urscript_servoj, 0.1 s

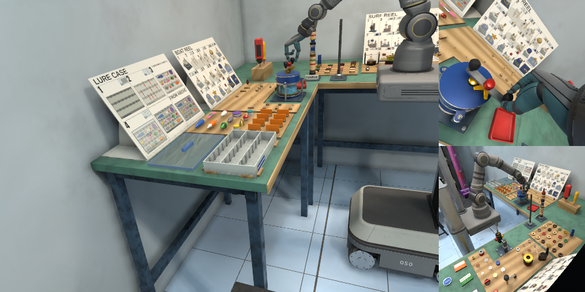R joints -11 14 -15 114 9 15 -5, 528 -18 957, 0 0 -100, 100 -10 0, 7, tips 13 24 104, 13 52 106, 5 37 62. Torso joints 541. Base. Camera 232 1420 1223, 41 -81 -42, -91 -40 -11
servoj([-0.1865, 0.2508, -0.2689, 1.9868, 0.1559, 0.2691, -0.0886])
rq_move(232)
set_thumb([0.013, 0.024, 0.104])
set_index([0.013, 0.052, 0.106])
set_middle([0.005, 0.037, 0.062])
set_torso([0.541])
set_base([0.000, 0.000, 0.0000])

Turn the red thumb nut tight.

rq_move(255)
set_thumb([0.014, 0.032, 0.102])
set_index([0.014, 0.044, 0.103])
set_middle([0.005, 0.037, 0.059])
set_base([0.000, 0.000, 0.0001])
